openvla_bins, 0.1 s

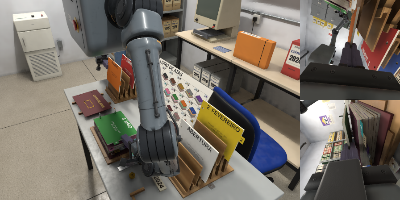R -113 171 981, -60 -41 69, 3 85 53, 4. L -267 -214 1400, 45 57 -69, 86 -8 50, 4. Base. Camera 773, 0 -82 -57

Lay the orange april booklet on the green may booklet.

128 128 128 127 128 129 49 130 110 118 116 129 125 1 128 128 128
